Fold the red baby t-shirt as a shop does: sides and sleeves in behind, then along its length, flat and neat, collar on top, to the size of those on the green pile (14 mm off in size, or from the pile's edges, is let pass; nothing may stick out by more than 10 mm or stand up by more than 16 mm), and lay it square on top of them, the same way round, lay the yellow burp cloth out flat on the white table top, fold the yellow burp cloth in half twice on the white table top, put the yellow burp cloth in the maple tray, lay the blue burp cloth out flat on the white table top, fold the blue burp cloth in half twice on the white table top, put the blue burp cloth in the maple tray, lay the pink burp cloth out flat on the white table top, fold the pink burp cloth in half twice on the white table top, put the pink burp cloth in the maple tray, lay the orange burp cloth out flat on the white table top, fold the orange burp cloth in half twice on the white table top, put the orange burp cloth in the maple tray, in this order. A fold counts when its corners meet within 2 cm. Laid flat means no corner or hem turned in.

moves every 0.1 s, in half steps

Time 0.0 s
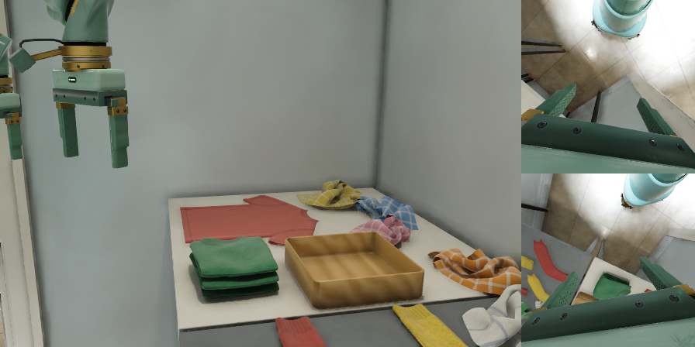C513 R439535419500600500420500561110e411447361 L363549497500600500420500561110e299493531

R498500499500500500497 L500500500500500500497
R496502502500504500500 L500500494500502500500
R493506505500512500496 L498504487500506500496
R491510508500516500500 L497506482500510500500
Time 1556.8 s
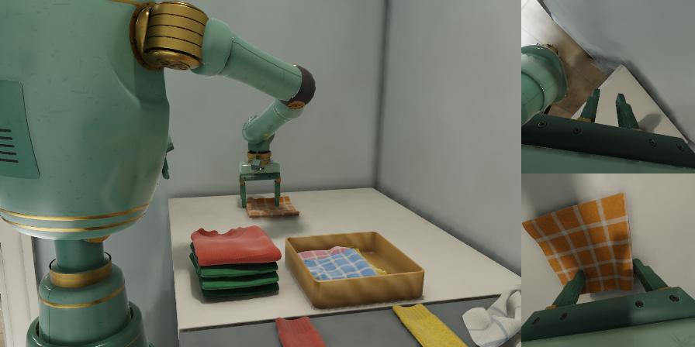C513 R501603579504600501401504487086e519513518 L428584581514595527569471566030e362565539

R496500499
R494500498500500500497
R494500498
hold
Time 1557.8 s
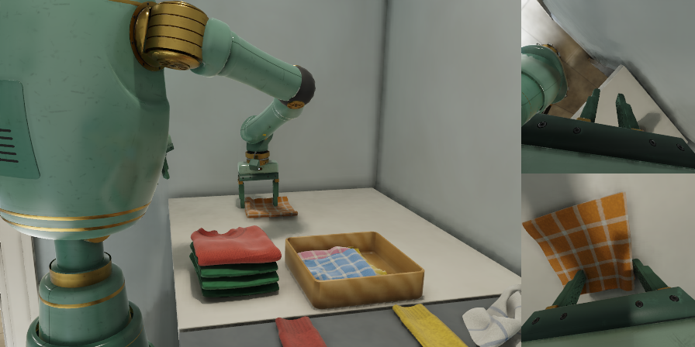C513 R500603578504600501401504487085e519513518 L428584581514595527569471566030e363565539

R504502501
R504500501
R504502501500500500505
hold
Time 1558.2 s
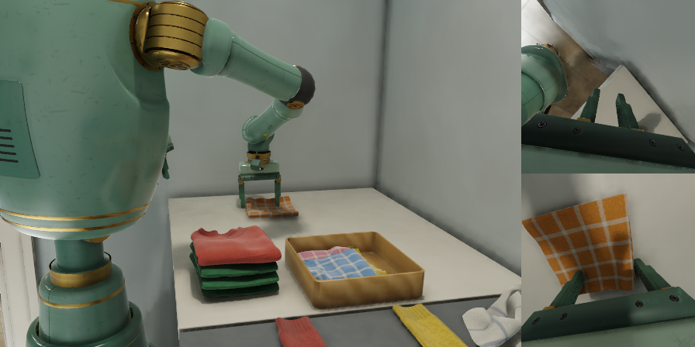C513 R500603579503600501401503487090e519513518 L428584581514595527569471566030e362565539

R501500498
R501496498
R501490498
R500484500
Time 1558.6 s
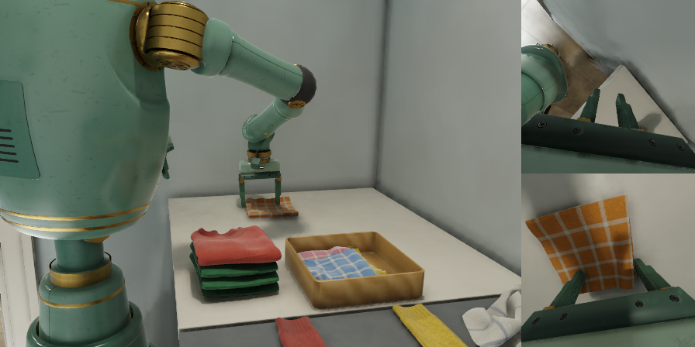C513 R501601579504600501401504487090e520513518 L428584581514595527569471566030e363566539

R499478502
R500476500
R501476498
R501480498498496499500
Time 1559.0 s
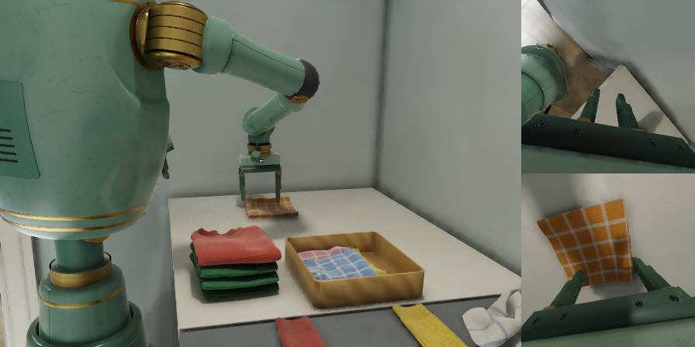C513 R501596579504600501401504487090e521510517 L428584581514595527569471566030e363565539

R500484500498492499496
R500488503499482502500
R503490503499472502496
R505490504499468502500
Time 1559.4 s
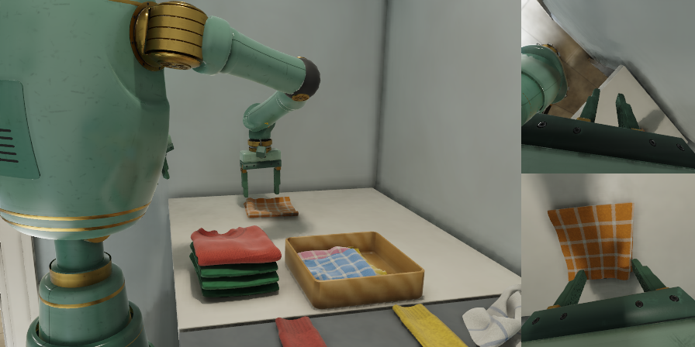C513 R501594579503600500403503474082e522509517 L428584581514595527569471566030e363565539

R505490504502468501496
R506492505502468501500
R505492507499468502496
R505494510499468502500
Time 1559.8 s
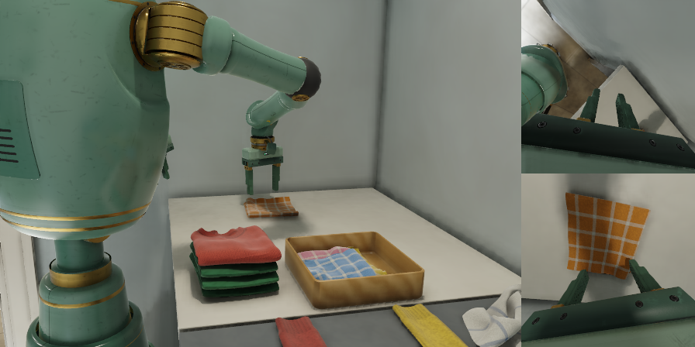C513 R503592581502600501415502448074e522509517 L428584581514595527569471566030e363565539

R506496508500468500496
R505496507500468500500
R506496508499468502496
R506496508499468502500
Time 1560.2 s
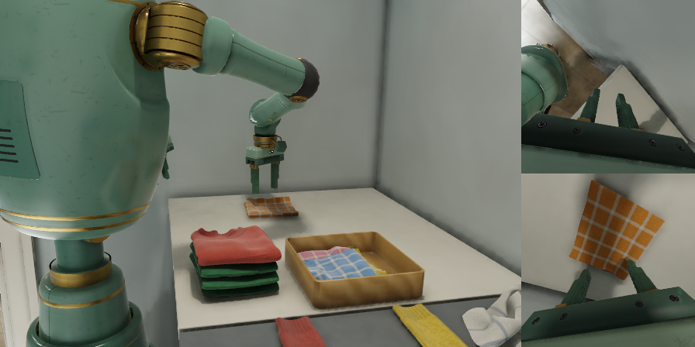C513 R504591583501600500430501428066e521510517 L428584581514595527569471566030e363565539

R505496507500468500496e498496506
R505498507500468500500
R503498505500470500496
R503500505498470499500
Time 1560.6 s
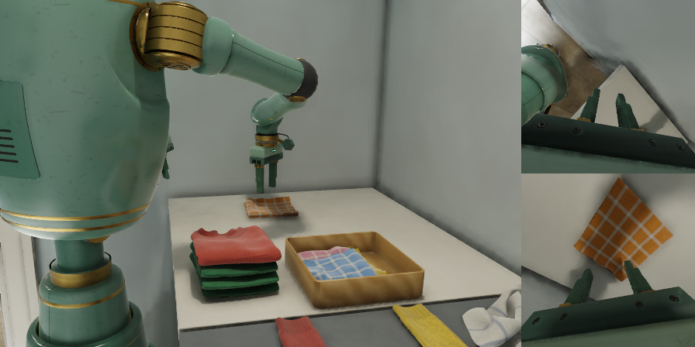C513 R505591584501600500450500414058e520509518 L428584581514595527569471566030e363566539

R503502505498472499496
R502502504498472499500
R502502504500472500496
R503502505500474500500
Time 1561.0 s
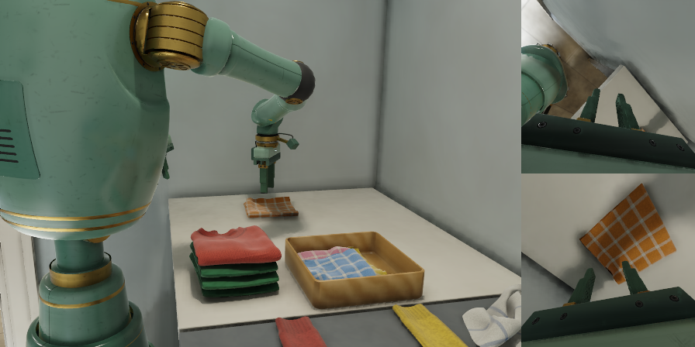C513 R506592585501600499470500405050e519511519 L428584581514595527569471566030e363566539

R503504505498474499496
R503504505498474499500
R502504504500476500496
R502504504500478500500
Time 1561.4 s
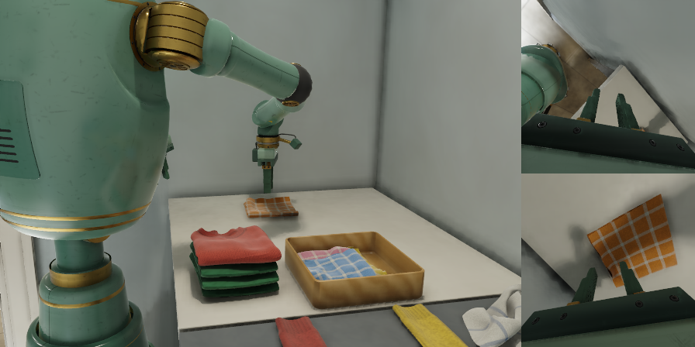C513 R507593586501600499489499401042e518512520 L428584581514595527569471566030e363566539

R500504503498478499496
R500504503498478499500
R502506504500480500500
R502506504500482500500
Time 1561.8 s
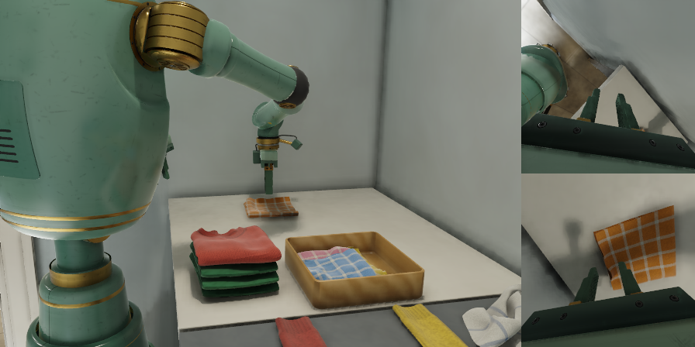C513 R507594587502600498505498400038e516513521 L428584581514595527569471566030e363566539

R500504503500482500496
R500504503500484500500
R500502503498486499497
hold
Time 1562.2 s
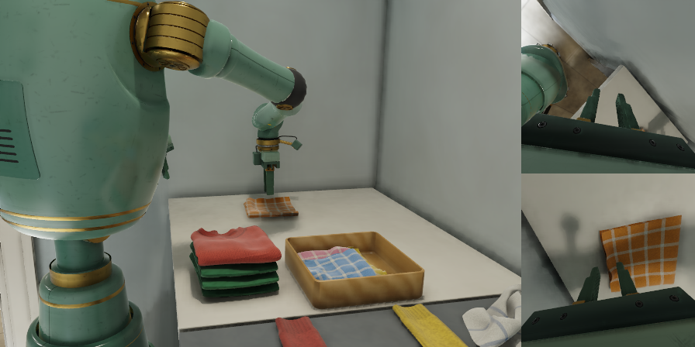C513 R507595588503600497516497401031e515514522 L428584581514595527569471566030e363566539

R500500500500498500500
hold
hold
R500500500
R501512498503502500500
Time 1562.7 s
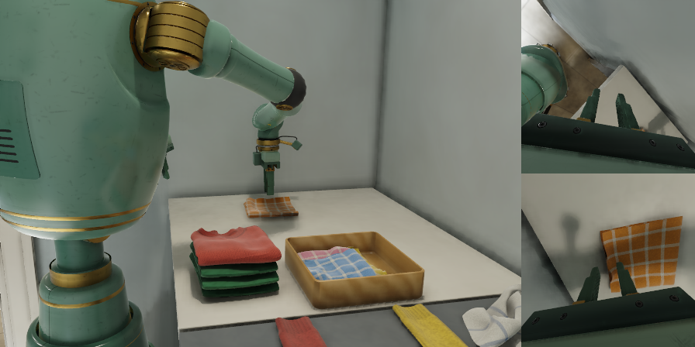C513 R507596588502600498516498401031e514515522 L428584581514595527569471566030e363566539

R503524497
R504528498503502500500
R504526498503502500500
R501516498
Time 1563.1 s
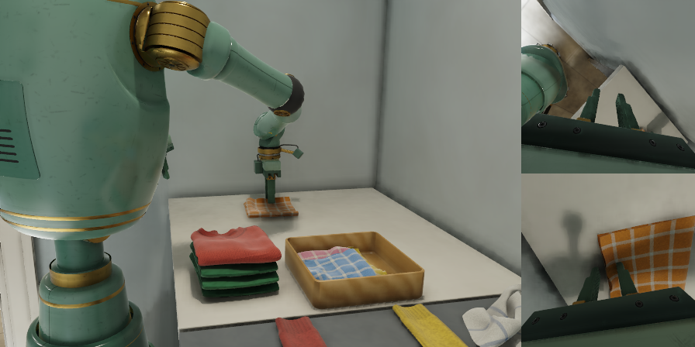C513 R508602588502600499515499401031e513518522 L428584581514595527569471566030e363566539

hold
R498502499
hold
R500502500
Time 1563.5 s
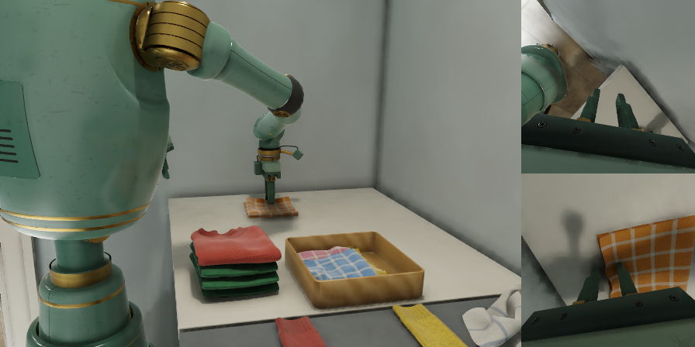C513 R508602588503600500515499401031e513518522 L428584581514595527569471566030e363566539

R500502500500500500495
R500502497
R500502494500500500495
R501502493
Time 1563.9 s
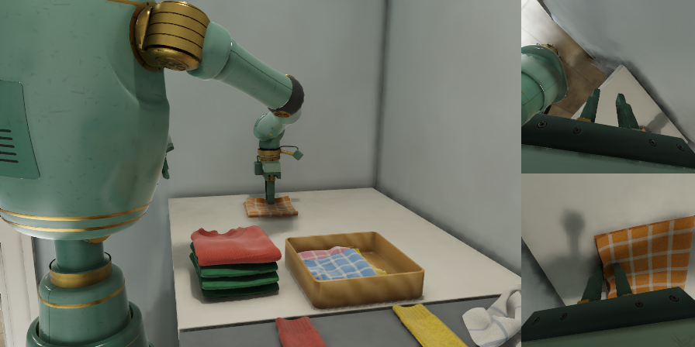C513 R508602587502600500515499401021e513518521 L428584581514595527569471566030e363566539

R501500493500500500496
R501502493
R502502494500500500496
hold
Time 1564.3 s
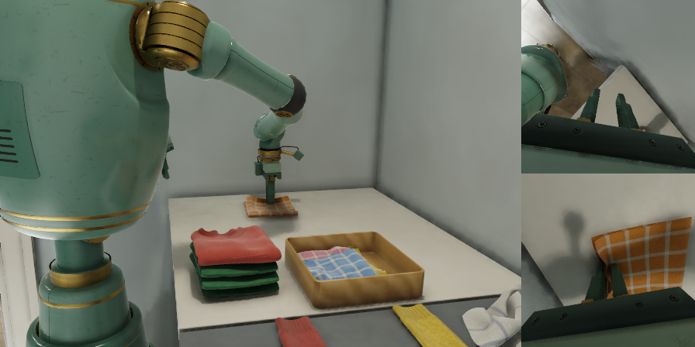C513 R508602586502600500515500401013e514518520 L428584581514595527569471566030e363566539

R500502494500500500497
R501502493
R501502493500500500497
R501502493
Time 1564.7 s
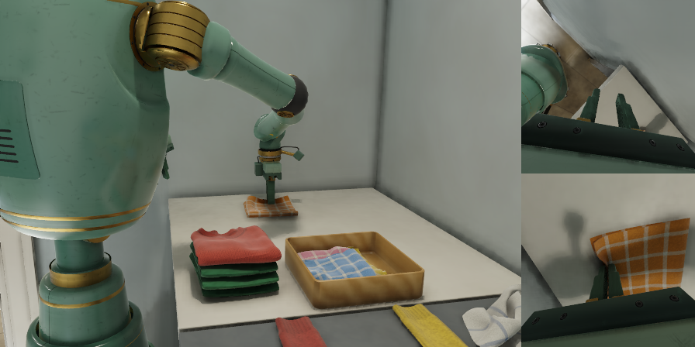C513 R508602585502600500515500401005e515518519 L428584581514595527569471566030e363566539

R500502494500500500497
hold
hold
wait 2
R500500497500500500506
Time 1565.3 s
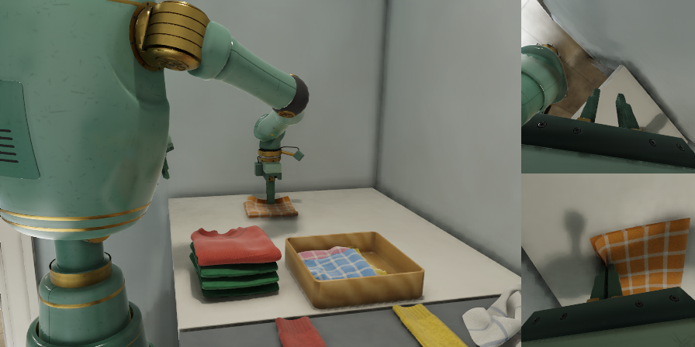C513 R508602585503600500515500401003e516518519 L428584581514595527569471566030e363566539

hold
hold
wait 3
R500492497
R501480496
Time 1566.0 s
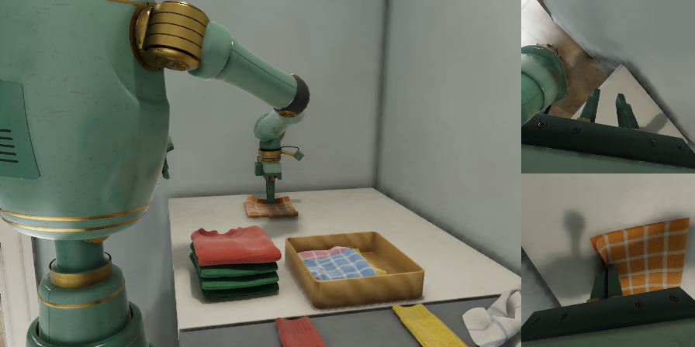C513 R508602585502600500515500401003e517518519 L428584581514595527569471566030e363566539

R501472493
R499468492
R501468490497500500500
R502468488494500500500
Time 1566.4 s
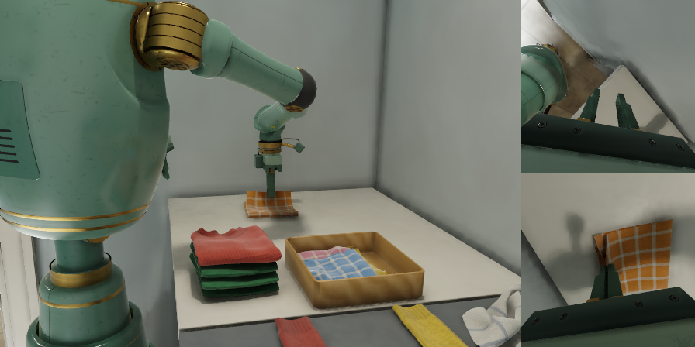C513 R508595583503600500515499401003e520514516 L428584581514595527569471566030e363566539

R503468484494500500500
R501472480494500500500
R500476482
R500482484496500499500
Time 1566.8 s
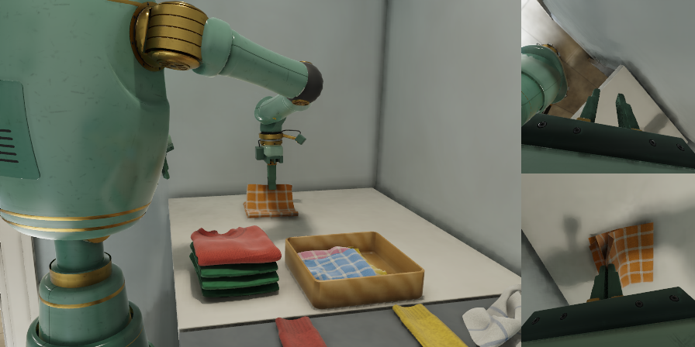C513 R509589579502600497515496401003e523511514 L428584581514595527569471566030e363566539

R501490490
hold
hold
hold
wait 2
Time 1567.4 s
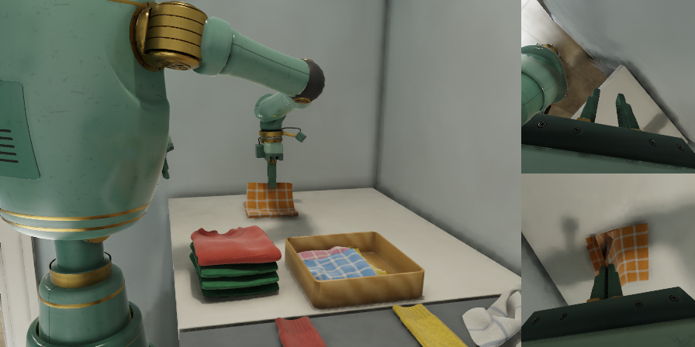C513 R509588578503600495515495401003e524510514 L428584581514595527569471566030e363566539

R495504503500498500500
R491508508500496500500
R490512512498494499500
R488514511497492500500
